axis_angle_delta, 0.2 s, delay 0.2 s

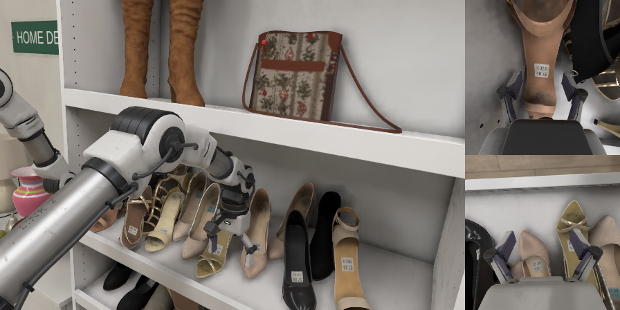R 680 -249 1177, 0 0 -100, 0 100 0, 96. L 707 249 1188, 83 11 -55, 9 -99 -7, 73. Camera 44 -607 1630, 84 49 -24, 52 -85 7

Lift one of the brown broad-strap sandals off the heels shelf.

right position: 0.0 0.0 0.0
left position: 3.2 0.5 -2.2; rotation: 0.07 0.99 0.07 0.1; gripper: 6.9
